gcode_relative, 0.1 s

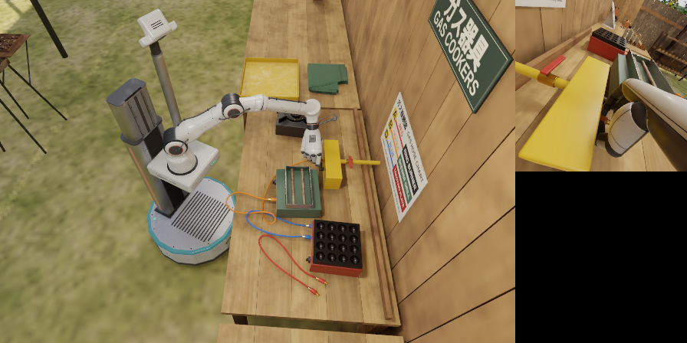R 724 350 848, 21 8 -97, 30 -95 -1, 1, tips 25 51 154, 25 83 156, 9 64 89, -15 61 79, -31 60 72. Base. Camera 984 -760 2212, -31 52 -80, 88 48 -2

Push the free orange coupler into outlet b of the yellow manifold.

G91 G1 X2.4 Y0.5 Z-0.4 A0.1 B-0.2 C-0.7 S0.0
